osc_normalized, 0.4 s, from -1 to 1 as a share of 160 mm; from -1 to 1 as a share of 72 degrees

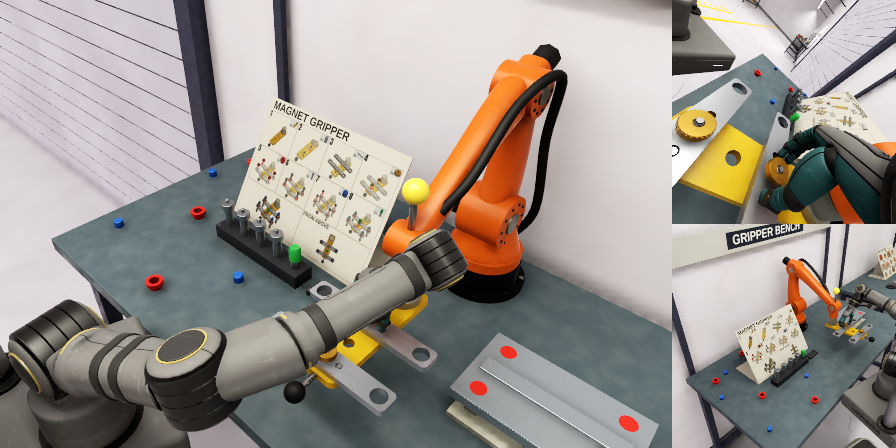R 484 -124 166, 0 1 -100, 0 100 1, 44, tips 12 11 105, 18 67 105, 4 68 105. Base. Camera 123 -597 782, 42 68 -60, 86 -52 1

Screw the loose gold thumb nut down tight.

[-0.003, 0.005, 0.000, 0.004, -0.003, 0.071, -0.10, 0.000, 0.000, 0.000, 0.000, 0.000, 0.000, 0.000, 0.000, 0.000, 0.000, 0.000, 0.000]
